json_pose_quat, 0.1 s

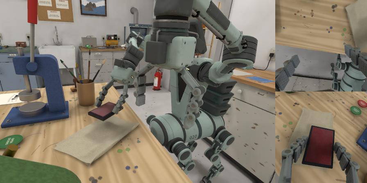R 654 264 75, 58 39 -72, 56 -83 0, 74. L 594 531 170, 1 0 -100, 37 -93 0, 116. Camera 767 791 338, -38 -86 -36, -92 39 4
{"right": {"position": [0.654, 0.264, 0.075], "rotation": [0.111, -0.886, -0.272, -0.359], "gripper": 0.074}, "left": {"position": [0.594, 0.531, 0.170], "rotation": [0.001, 0.982, 0.188, 0.003], "gripper": 0.116}}

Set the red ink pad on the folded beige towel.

{"right": {"position": [0.677, 0.308, 0.065], "rotation": [0.138, -0.863, -0.327, -0.359], "gripper": 0.060}, "left": {"rotation": [0.002, 0.982, 0.188, 0.002]}}
